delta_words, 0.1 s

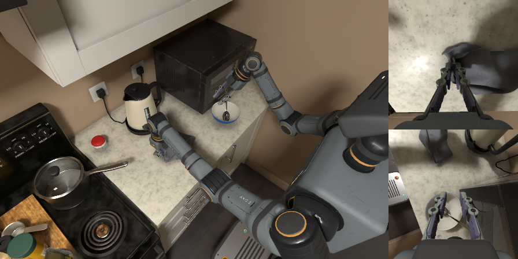R 147 721 781, -50 86 -4, -50 -25 83, 31. L -115 884 566, -1 100 1, 64 0 76, 8. Camera 1816, 3 78 63, 100 -4 0

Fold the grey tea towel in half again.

R right 0 L up 1 away 1 open 5
